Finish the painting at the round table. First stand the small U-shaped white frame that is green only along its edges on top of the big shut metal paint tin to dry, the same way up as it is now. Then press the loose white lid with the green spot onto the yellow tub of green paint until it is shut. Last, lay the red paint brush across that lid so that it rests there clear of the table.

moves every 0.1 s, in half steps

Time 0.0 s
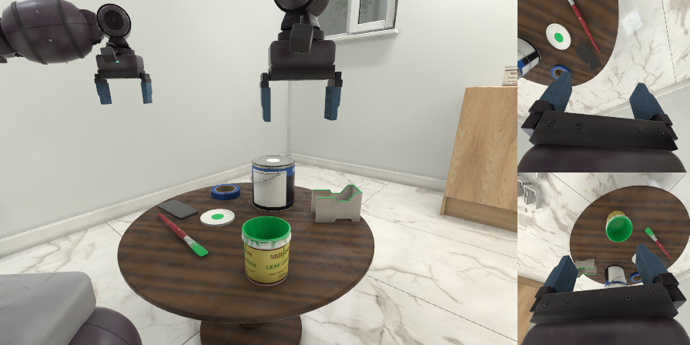C517 R514512362501600501400501495094e577425318 L412508429500600500400500495094e338475386

hold
R508506512500494500500
R520516532500482500500
R532526550500472500500
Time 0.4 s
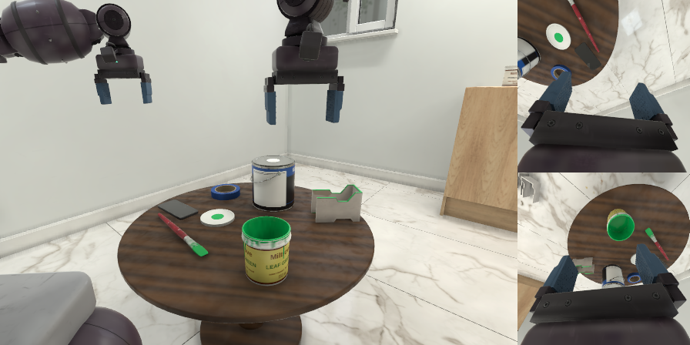C517 R516513365501600501401501490094e577426319 L412508428500600500400500495094e338475386

R540532562500466500500
R544534568500462500500
R544534570500462500500
R544534570500462500500
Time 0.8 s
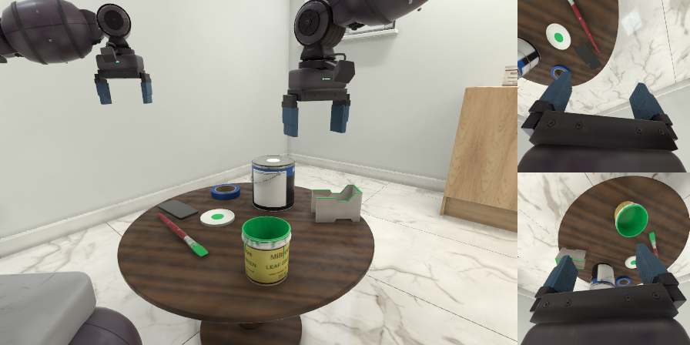C517 R525521380500600500408500461094e576433322 L412508429500600500400500495094e338475386

R544534568502460500500
R544534568502460500500
R544536568500462500500
R544536570500462500500
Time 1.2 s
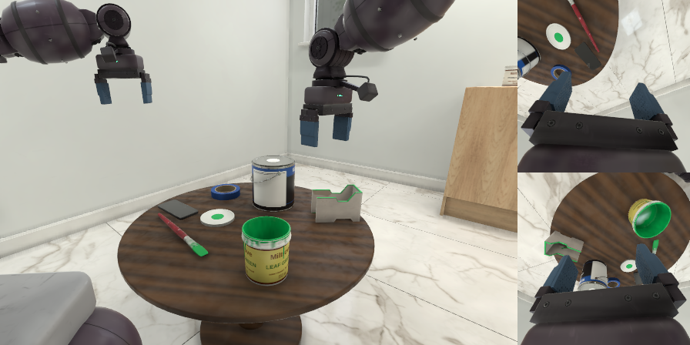C517 R535529395500600500423500436094e574443327 L412508429500600500400500495094e338475386

R544534568500462500500
R544532568502462500500
R544534570502460498500
R544536570502460498500
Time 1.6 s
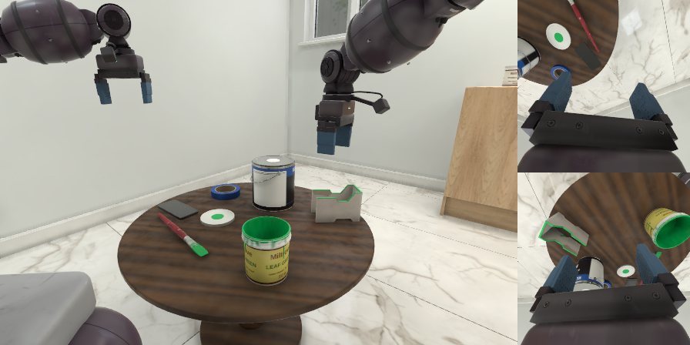C517 R544536410500600500444500417094e570452334 L412508428500600500400500495094e338475386

R544534570500462498500
R544534568500462500500
R544532568502462500500
R546534568502462498500
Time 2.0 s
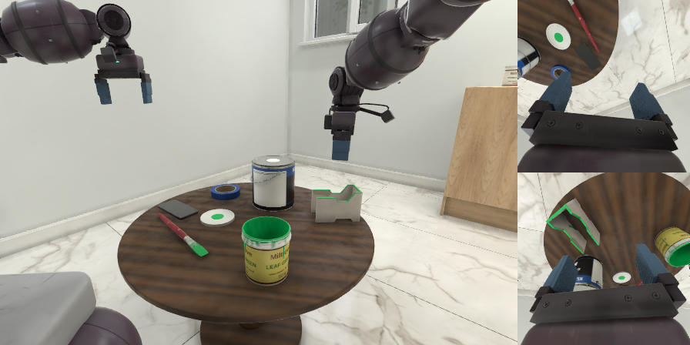C517 R553543424499600500469500405094e564461344 L412508429500600500400500495094e338475386

R546534570500462498500
R544534570500462498500
R544532570502462498500
R538526558502468498500
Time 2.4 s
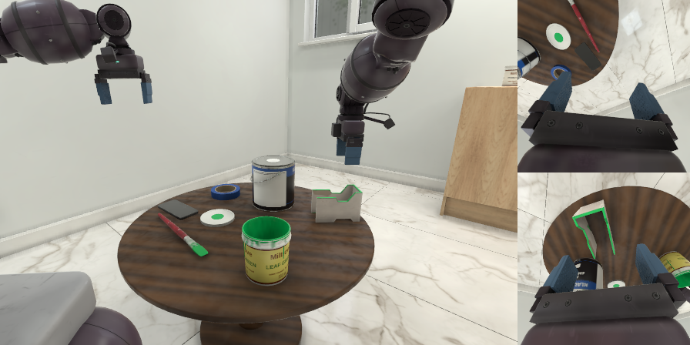C517 R562550439499600500496500400094e553469359 L412508429500600500400500495094e338475386

R528520542500476498500
R516512524500486498500
R508504512
hold
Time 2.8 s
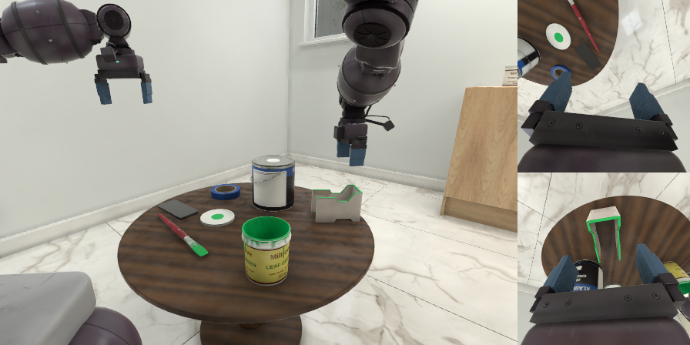C517 R565552444500600500505500400094e545471367 L412508429500600500400500495094e338475386

hold
hold
R500512496500500500500e502512496 L500512498498500500500e504518498
R500534492498500500500e508536492 L500532496e508554496
R498558488496500500500e514562490 L500554496496500500500e510590498
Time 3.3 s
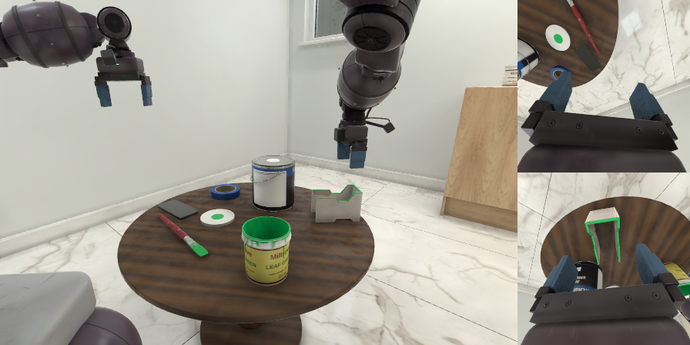C517 R565555442500600499505499400094e545474367 L412511428500600499400500495094e339480385

R498566494496500500500e518572488 L502564498496500500500e512602500
R502556500e520566490 L500554502e510596502
R502540502e522554490 L500540500e510586504
R500532504502500502500e524548490 L500534502502500500500e512580504
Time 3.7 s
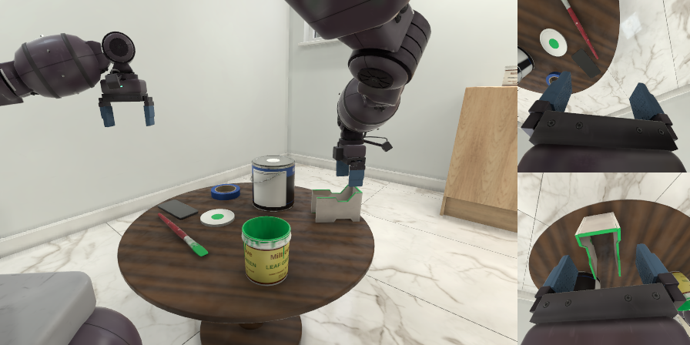C517 R565568441500600497505497400094e549488365 L412523428500600497400500495094e341500385

R498524508e524544490 L500526504e514576508
R500506512504500500500e526534490 L500508504504500500500e510556516
R500492510504500500500 L500492504
hold
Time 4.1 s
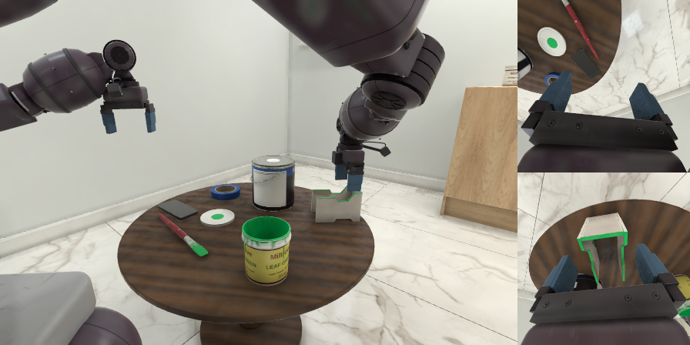C517 R565570443500600499505499400094e554495363 L412526429500600499400500496094e343512388

hold
R500510496
R500508500500500500500 L500508500500500500500
R500510498 L500500500
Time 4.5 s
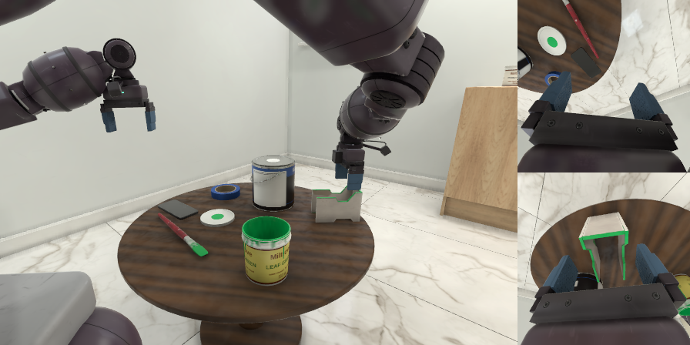C517 R565570444500600500505500400094e554495363 L412526429500600500400500496094e343511387

R498530492500504500500
R498554490498508500500
R498564494
R500558498
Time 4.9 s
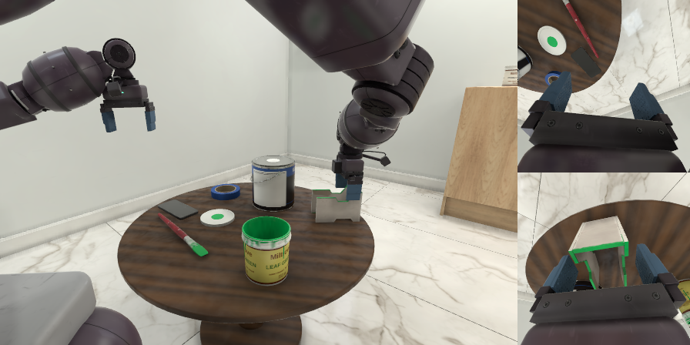C517 R565579442500600499501499400094e550499364 L412526429500600500400500496094e343511388

R500548500
R500534500
hold
R500504498
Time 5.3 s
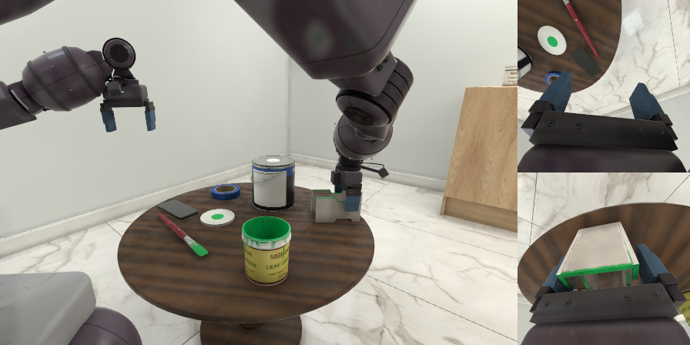C517 R565587442500600499501499400094e546502367 L412525429500600500400500496094e343511388

hold
R500502498500500498460
R500500500500500500460
R500500500500500500460
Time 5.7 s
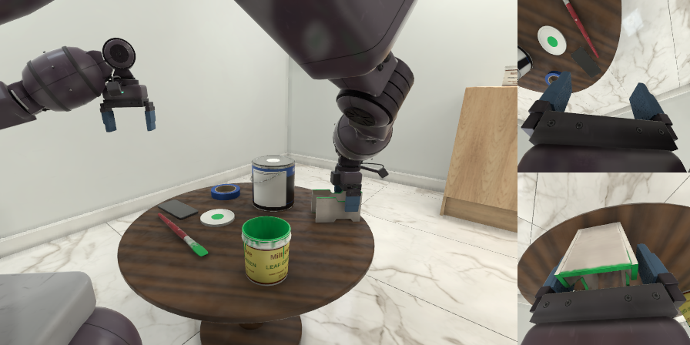C517 R565587442500600500502500400094e546502367 L412525429500600500400500496094e343511387

hold
hold
R500500500500500500460
R502500500500500500490
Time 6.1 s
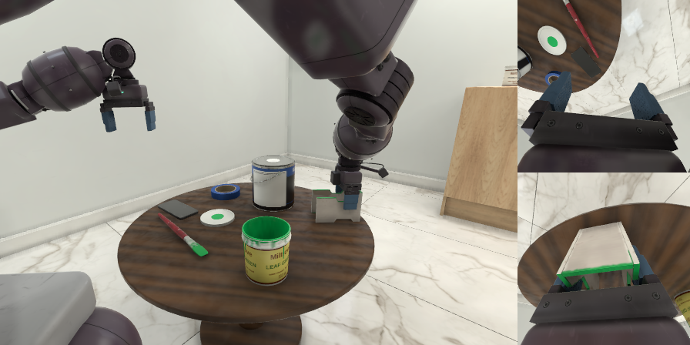C517 R565587442500600500502500400070e546502367 L412525429500600500400500496094e343511387

R502500500500500500490
R500500500500500500490
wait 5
R500476500
R500448500
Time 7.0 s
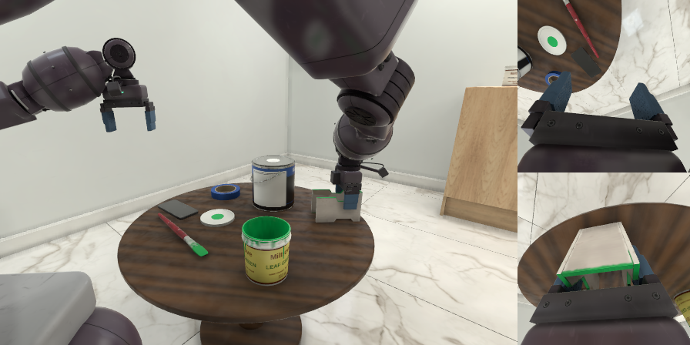C517 R565585442500600500501500400070e547502366 L412526429500600500400500496094e343511388

R500418500
R496402502
R486396510
R472398518
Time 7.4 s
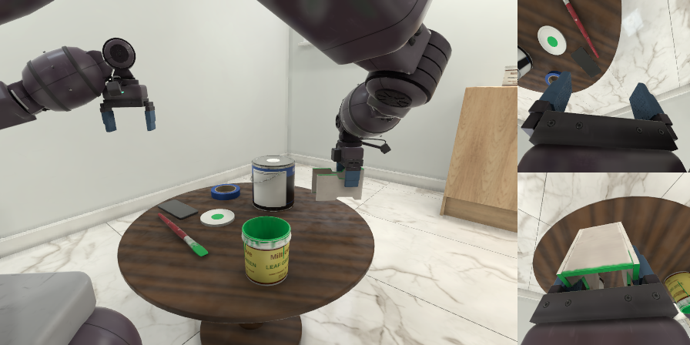C517 R564566443501600500502500400070e556493361 L412525429500600500400500496094e343511387

R452408530
R438418538
R428430546
R422440550
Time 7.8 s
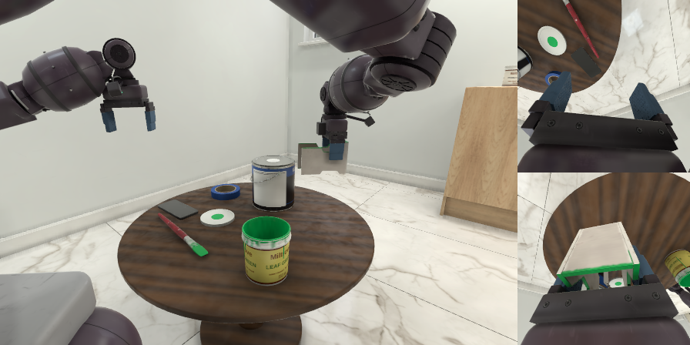C517 R552548450501600500502500400070e557488365 L412526429500600500400500496094e343511387

R414452553500500502500
R404462559
R398480563
R400492561
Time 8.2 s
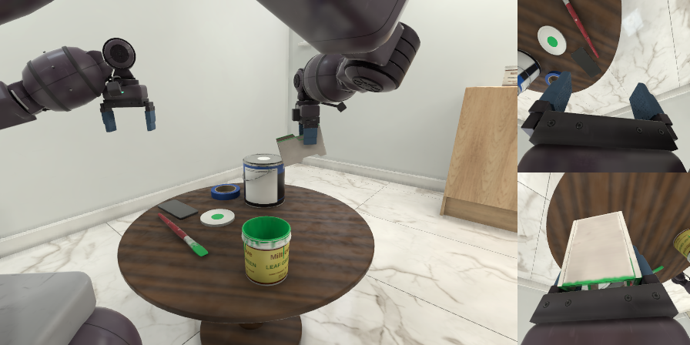C517 R534540461502600499502499400069e549489377 L412525429500600500400500496094e343511387

R406502557
R418510549
R446522532
R472530516
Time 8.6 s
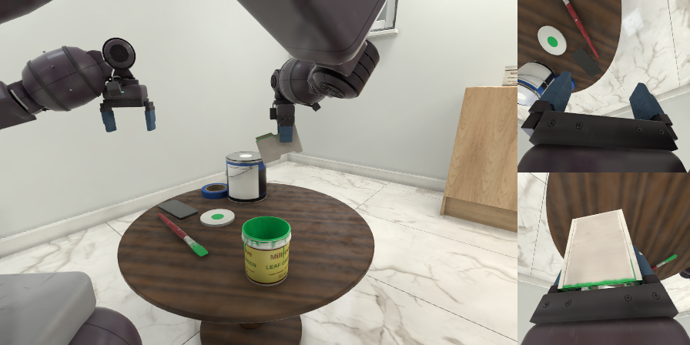C517 R519541470501600499501499400070e538492387 L412526429500600500400500496094e343511387

R490524506
hold
hold
hold
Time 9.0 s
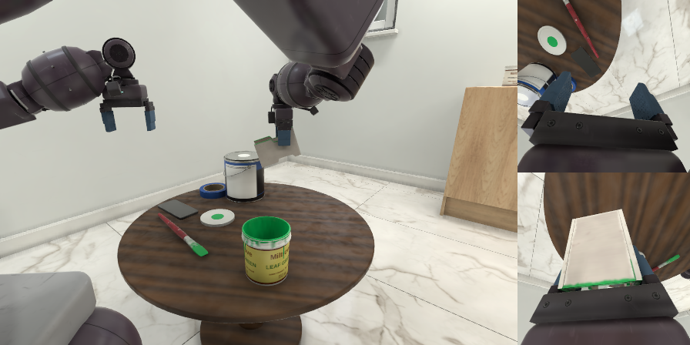C517 R518543471501600499502499400070e537492387 L412525428500600500400500496094e343511387

R508502490
R522498476
R534498462500500504500
R534504452500500508500
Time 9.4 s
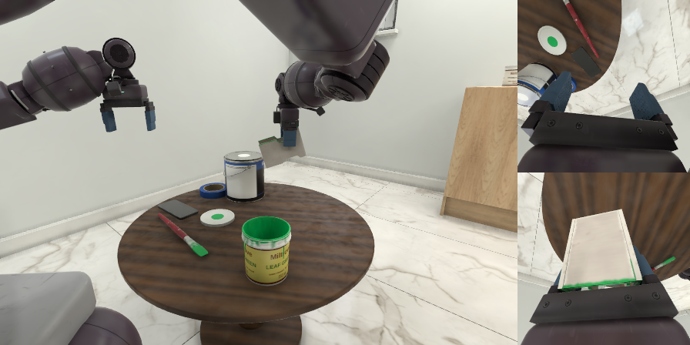C517 R522543465498600500502500400070e542492382 L412525429500600500400500496094e343511388

R532526436500500514500
R530544422500500520500
R531552414500500526500
R531552414500500526500
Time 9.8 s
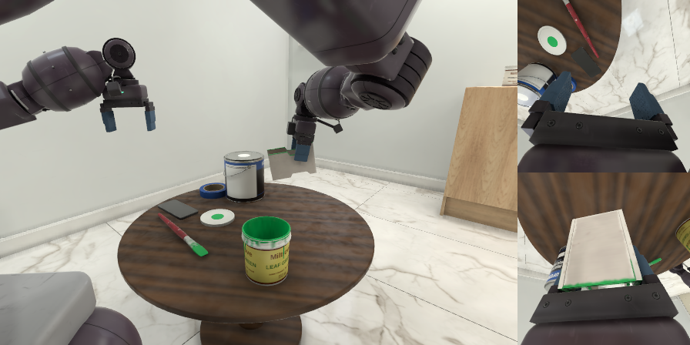C517 R529552449483599500502500400070e551495367 L412525429500600500400500496094e343511387

R529558416498500524500
R526566422498502522500
R518580438500502516500
R510590456500500508500
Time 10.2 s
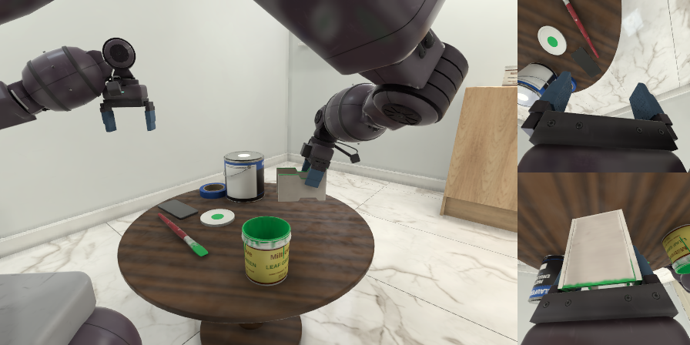C517 R534567434470595500501500400070e555500352 L412525429500600500400500496094e343511387

R502588472
R500576484
R500556492500500500500
R500538498
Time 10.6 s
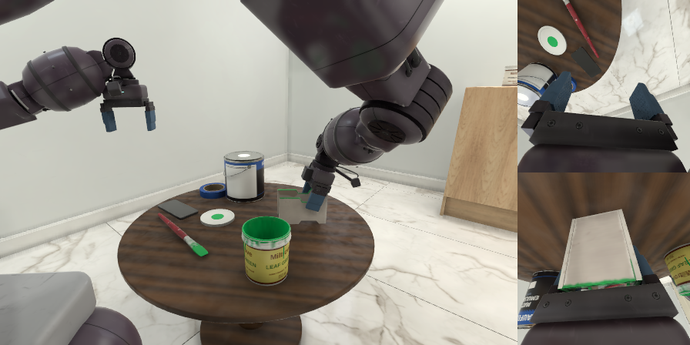C517 R534582431469595499501500400070e550506351 L412525429500600500400500496094e343511388

R500518498
R500506500
hold
hold
hold
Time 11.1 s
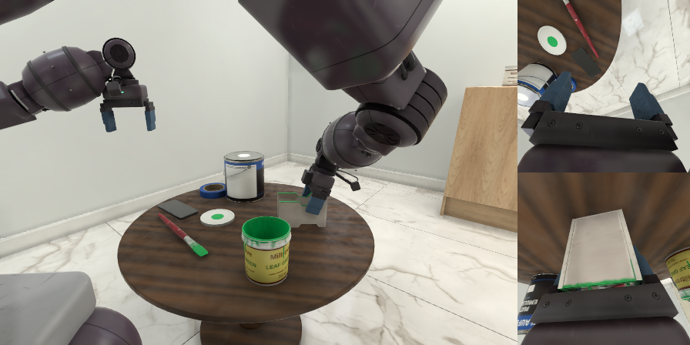C517 R534584431469595499501500400070e549508351 L412526429500600500400500496094e343511387

R500502500
R500506500
R500510500
R500510500
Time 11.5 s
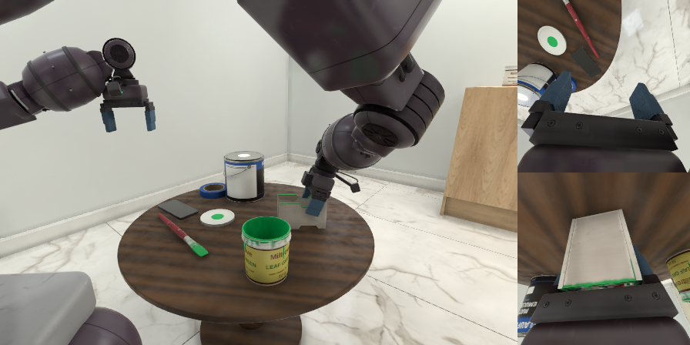C517 R534585431469595499501500400070e548508351 L412526429500600500400500496094e343511387

R500510500
R500510500
R500500500
hold
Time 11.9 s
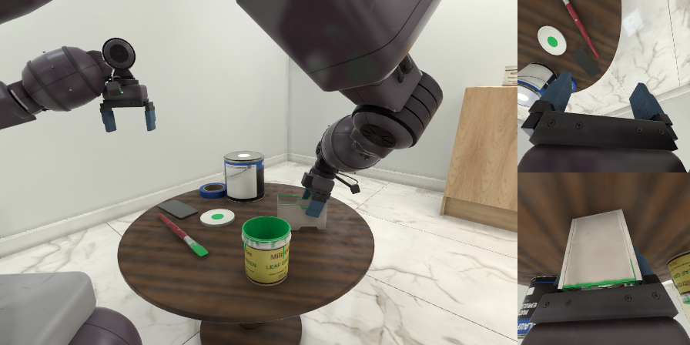C517 R534586431469595500501500400070e548508352 L412526429500600500400500496094e343511387

hold
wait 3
R500500500500500500524
hold
hold
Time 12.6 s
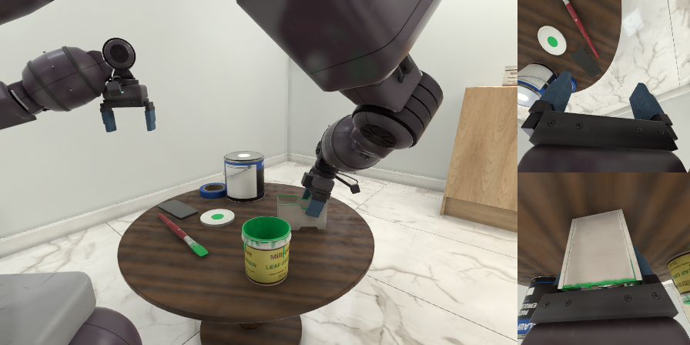C517 R534586431469595500501500400070e548508352 L412525429500600500400500496094e343511387

R500498500
hold
hold
hold
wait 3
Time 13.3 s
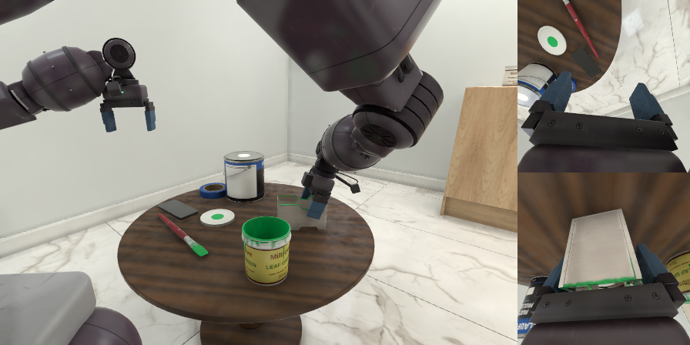C517 R534586431469595499501500400094e548508352 L412525429500600500400500496094e343511387

R500496500
R506476500
R512450500
R520420500
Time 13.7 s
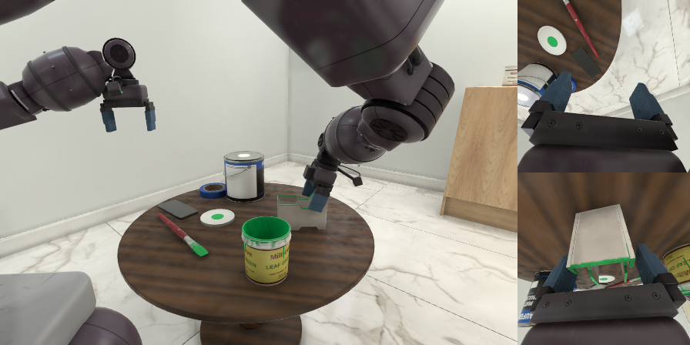C517 R535580432469595500501500400094e551506351 L412526429500600500400500496094e343511387

R520404502
R498404520502502496500
R466416536504506492500
R440432552504508488500
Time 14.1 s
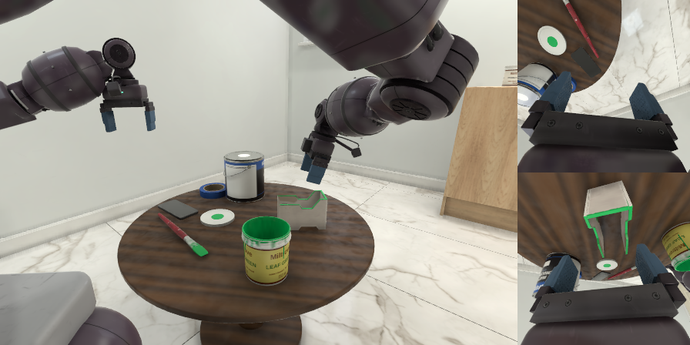C517 R533559436474596502498502400094e557498350 L412526429500600500400500496094e343511387

R428444560506508486500 L500500500
R420450563506508486500
R418452561506508486500
R418454563506508484500
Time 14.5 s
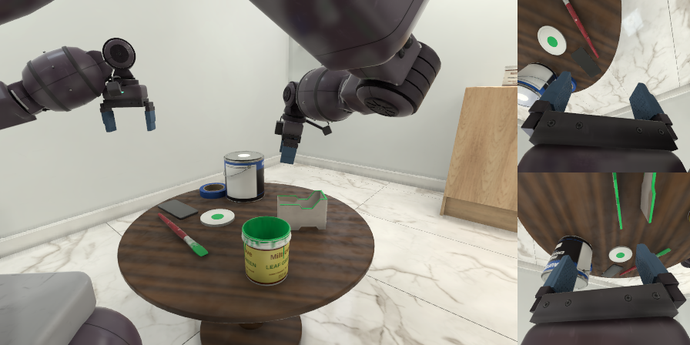C517 R516548449485598508493507401094e552498362 L412525429500600500400500496094e343511387

R418458563506508484500
R418464567506508484500
R416472569506508486500
R414478569506508486500
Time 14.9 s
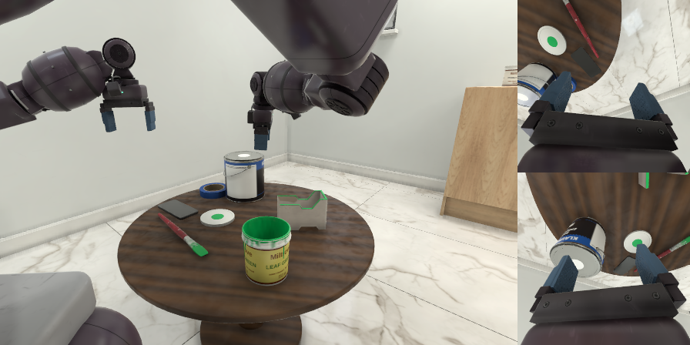C517 R498542464496599513487512402094e540499378 L412526429500600500400500496094e343511387

R414484569506506486500
R414488571506506486500
R414492571508506486500
R414492571508508486500
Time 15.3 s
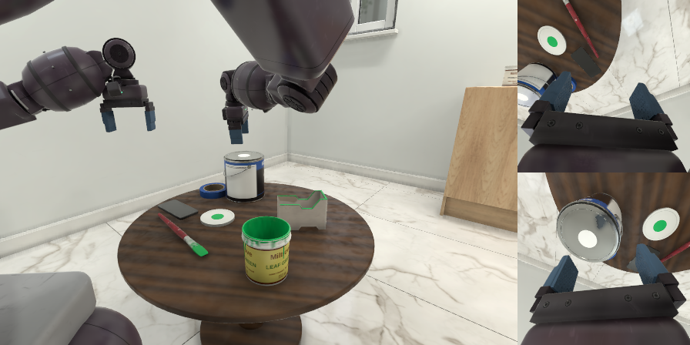C517 R480539478507598517484518403094e522498394 L412526429500600500400500496094e343511387

R414494571506508486500
R418494569506506488500
R426494564506506488500
R444496548504504492500
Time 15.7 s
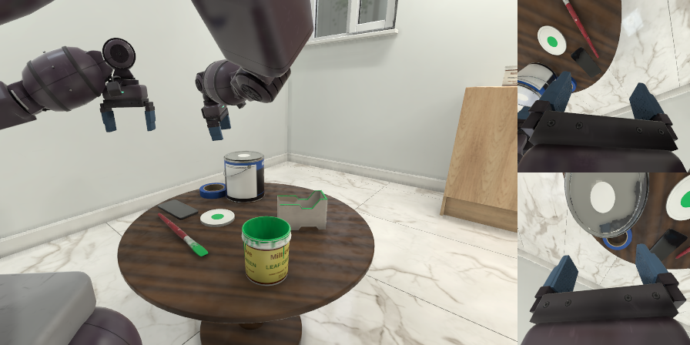C517 R463538492517597520481523405094e500493407 L412525429500600500400500496094e343511387

R462498530504502494500 L500500500
R486500514
R496500506
hold
hold
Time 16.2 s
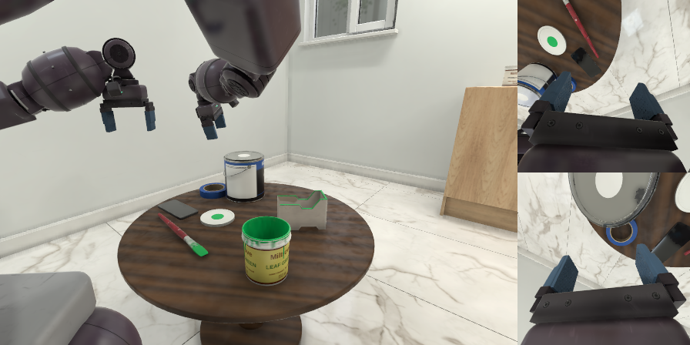C517 R460538495518596521481524405094e493490410 L412526429500600500400500496094e343511387

R500504498 L500502500
R500522496498500500500e500524500 L500518498498500500500e500516502
R500548494496500500500e502556500 L500540496496500500500e494536508
R500566494e504580502 L500556496e490550516
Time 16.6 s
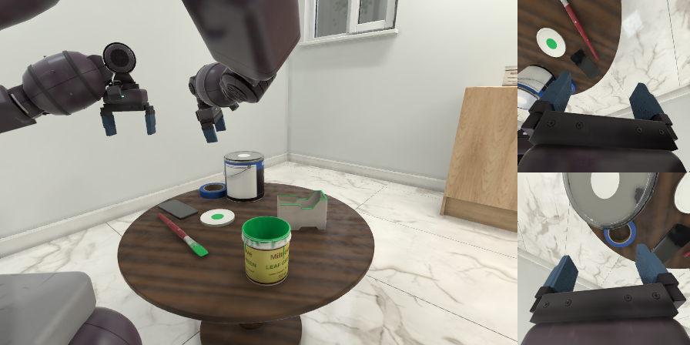C517 R460543494518596520481523405094e493496409 L412530428500600498400500496094e343515388

R500556500e508578504 L500552500e486546522
R500532504e508566506 L500538502e488538524
R500520504e506558508 L500526504502500500500e490534524
R500508506502500500500e506546508 L500514506502500500500e496528522
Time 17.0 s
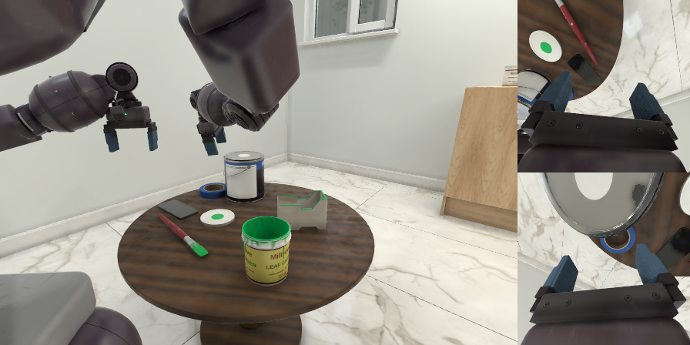C517 R460553494518596519481523405094e494511410 L412539428500600498400500496094e340524392

R500492508504500500500e504522506 L500498504504500500500e498512514
hold
hold
hold
